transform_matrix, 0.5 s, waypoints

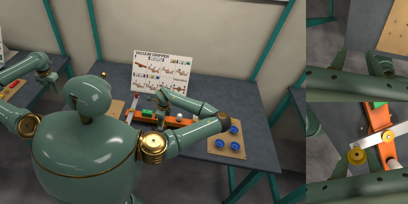R 372 -239 148, 1 0 -100, 98 -18 1, 40. L 390 402 243, 0 0 -100, -1 -100 0, 45. Base. Camera -317 -293 1019, 68 11 -72, 18 -98 3
right matrix: 0.180 0.984 0.007 0.372 0.984 -0.180 0.004 -0.239 0.005 0.006 -1.000 0.148; gripper: 0.040
left matrix: 1.000 -0.012 0.003 0.390 -0.012 -1.000 -0.002 0.402 0.003 0.002 -1.000 0.243; gripper: 0.045
base: 0.000 0.000 0.000

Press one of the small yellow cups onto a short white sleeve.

right matrix: 0.180 0.984 0.007 0.372 0.984 -0.180 0.004 -0.239 0.006 0.006 -1.000 0.135; gripper: 0.030
left matrix: 1.000 -0.012 0.003 0.391 -0.012 -1.000 -0.002 0.402 0.003 0.002 -1.000 0.242
